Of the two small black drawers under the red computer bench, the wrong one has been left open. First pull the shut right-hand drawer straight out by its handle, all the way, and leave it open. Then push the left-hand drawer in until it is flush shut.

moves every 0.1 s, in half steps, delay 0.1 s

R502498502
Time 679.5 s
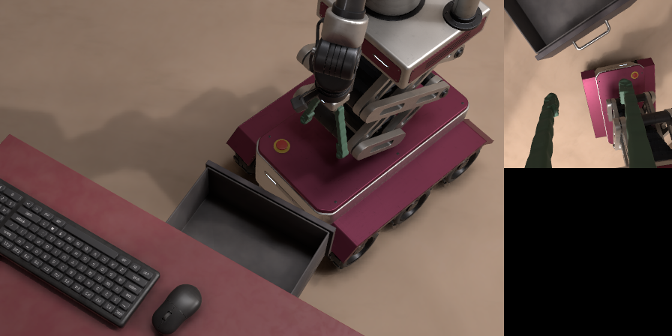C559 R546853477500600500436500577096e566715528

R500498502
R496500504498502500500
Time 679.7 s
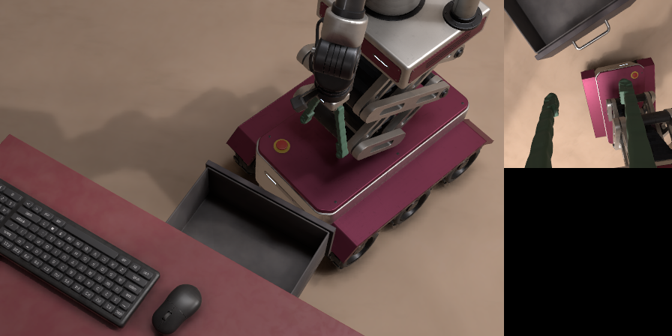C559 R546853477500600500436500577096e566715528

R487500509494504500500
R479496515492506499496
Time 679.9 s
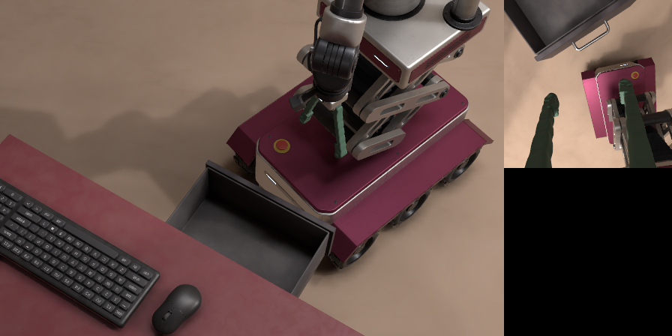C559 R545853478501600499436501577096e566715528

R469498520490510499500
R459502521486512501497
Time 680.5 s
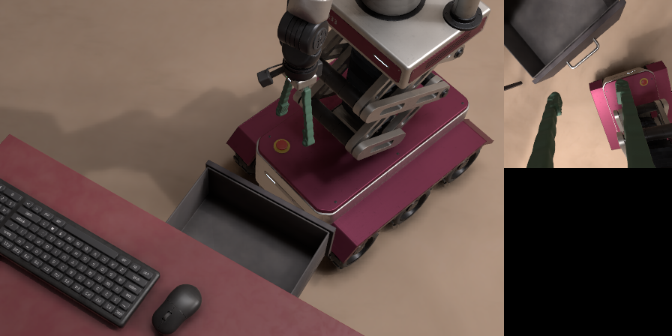C559 R529855485500599483449515585086e556714538

R423516537478520499500
R420518533476520498497
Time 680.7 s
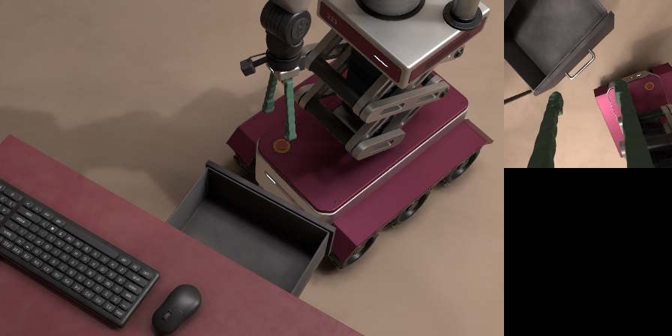C559 R521856488499597475455522587082e548715544

R420522531476520498500
R420522531478520499497
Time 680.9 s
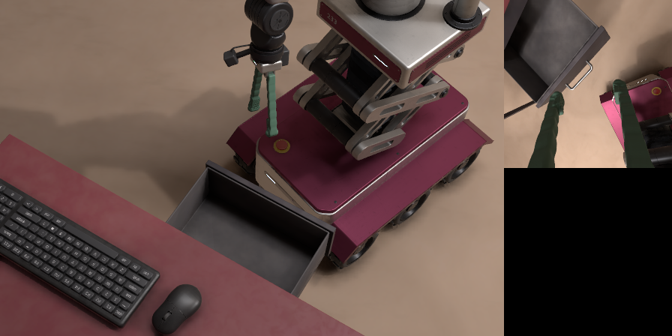C559 R510859492498594465463531588079e533720557

R416522529478522499500
R412522524476522500497
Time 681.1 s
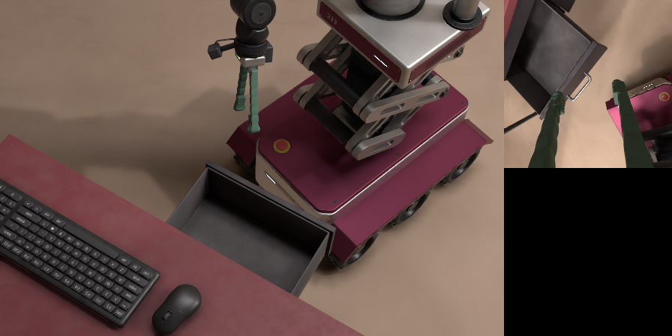C559 R503861494496592460469537588076e528723561

R415524521476520500500
R415528521476520500496
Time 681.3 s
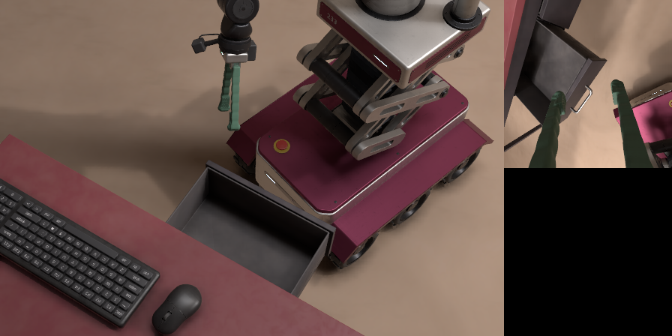C559 R493864496493588453476544586073e519730572

R417530519476520498500
R421530517476522498497
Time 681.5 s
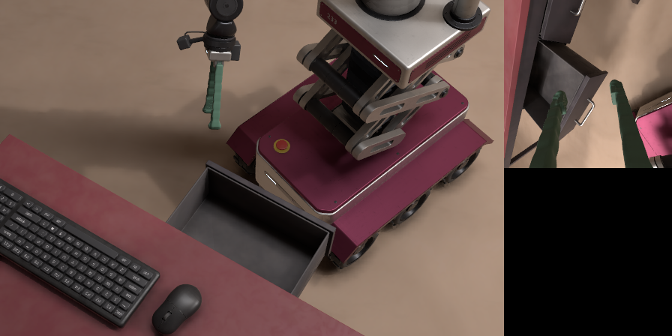C559 R484867498490584446483552584069e512738582

R425532513478522501500
R425534509478520501497
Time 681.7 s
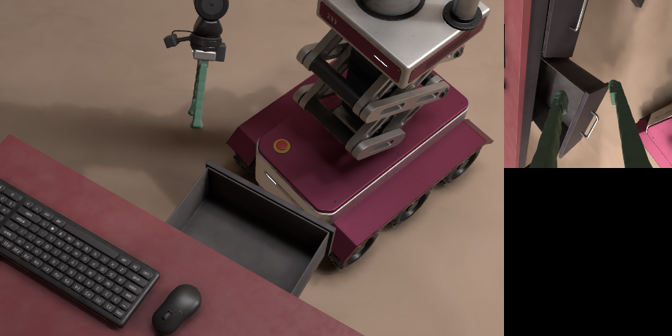C559 R475871499486579440490559580066e506748592

R425536507476520500500
R430536504476520500497
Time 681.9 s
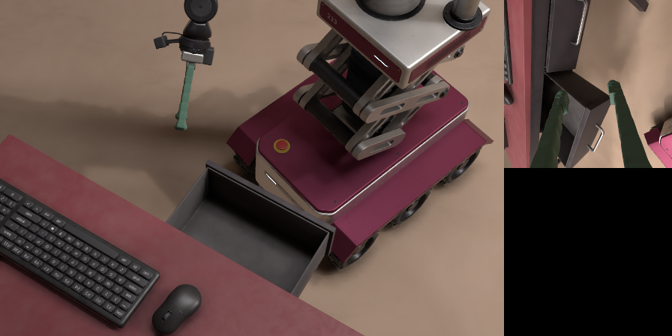C559 R464876500480573434498567574063e501765604

R436538496478520501500
R437540490478522499497
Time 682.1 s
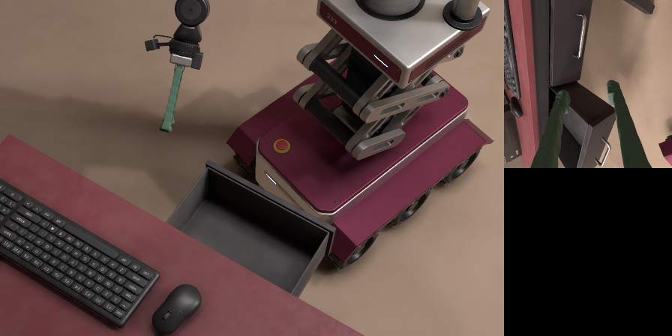C559 R459879500477568431502571570061e500771607

R439540488478522499500
R443540482476522500496
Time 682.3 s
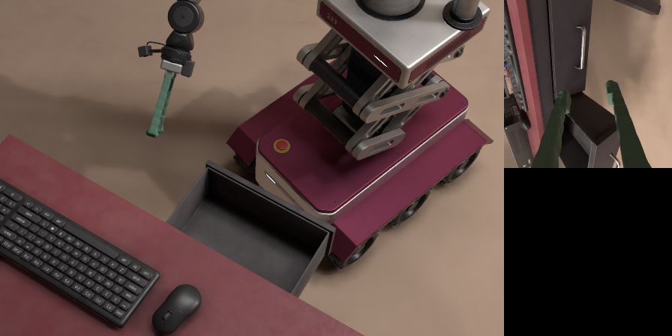C559 R451883498472563428508576564058e498783611

R447540479476520500500
R451540477478520501500
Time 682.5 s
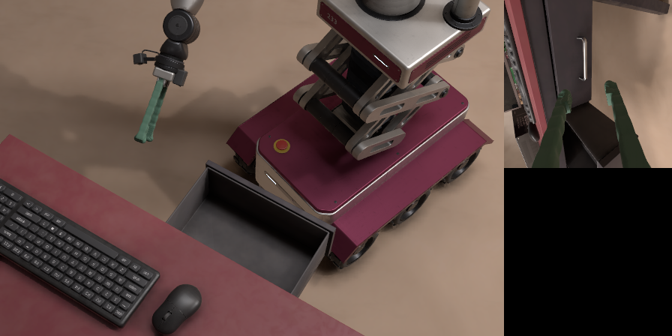C559 R444889496465555424514583554054e498803614

R459536477480520501500
R469530476482516501497
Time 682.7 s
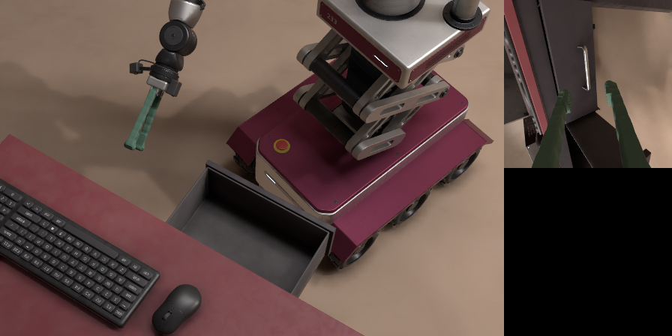C559 R438893493460550423518586547054e499816614

R477524479486514501500
R485520483488512501500
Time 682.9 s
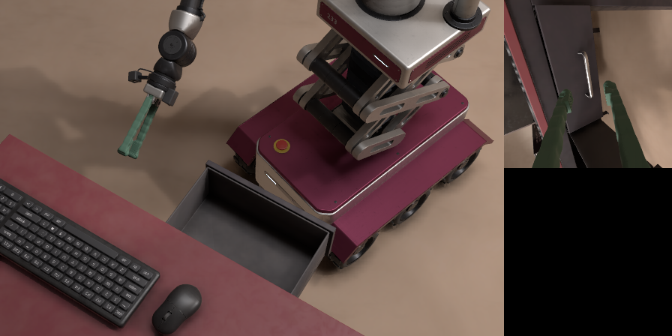C559 R436896491457547423520588542051e500821614

R493514488492508501500
R495508492494504500500
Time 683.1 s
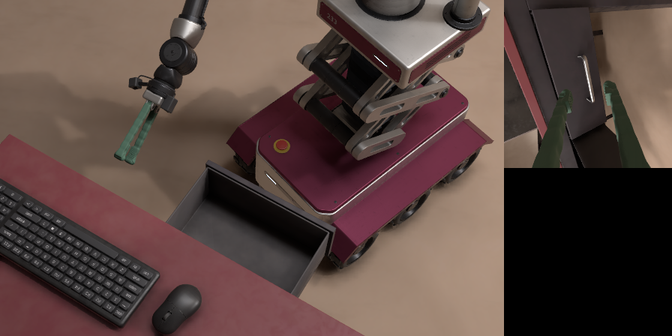C559 R434898490454544423522590538051e501829613

R498502494
hold
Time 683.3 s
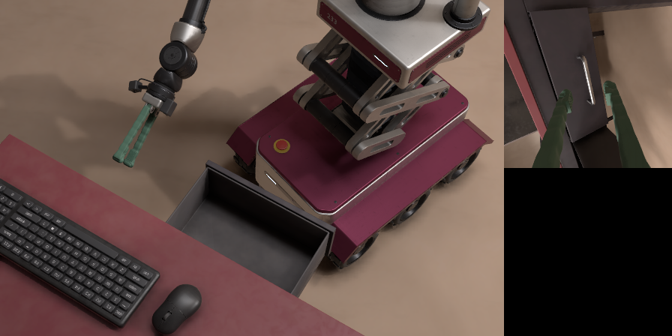C559 R434899489453543422522590536051e502832612

hold
hold
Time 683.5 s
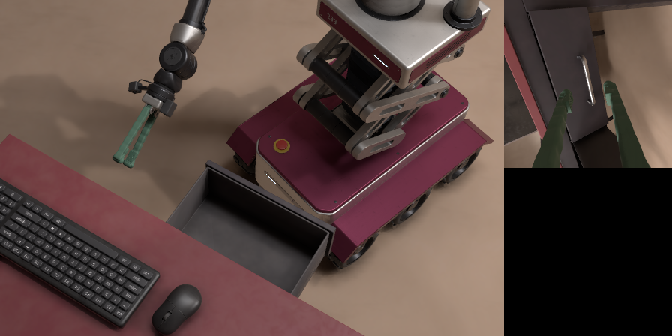C559 R434899489453542422522591536051e502833612

hold
hold
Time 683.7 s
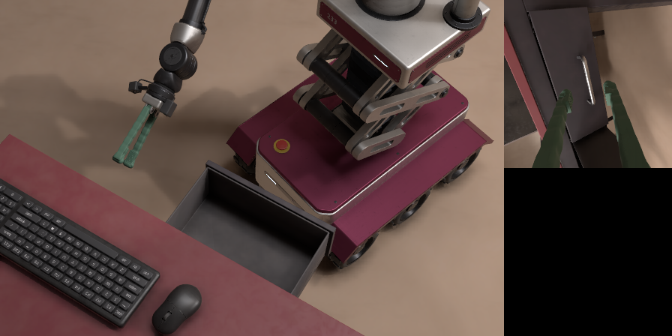C559 R434899489453542422522591536051e502833612

R504496502
hold
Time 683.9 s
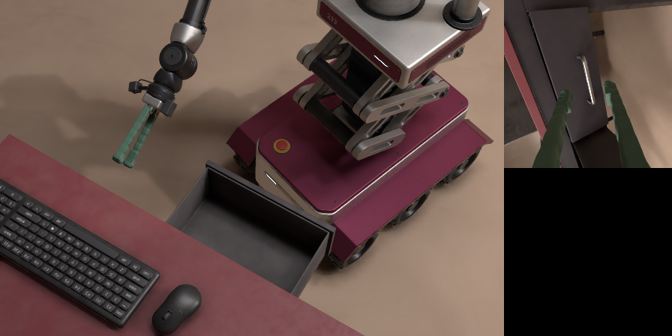C559 R434899489453542422522591536051e502833612

hold
R502498500
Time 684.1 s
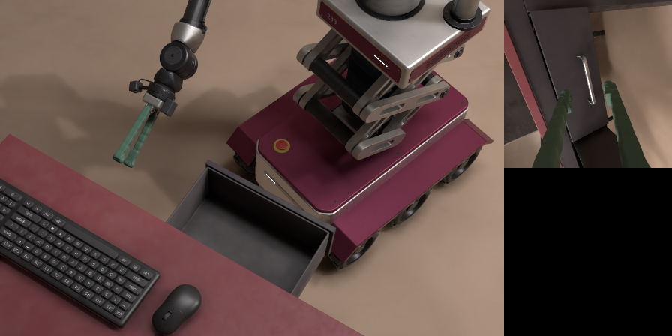C559 R434899489453542422522591536051e502833612

hold
R502500498
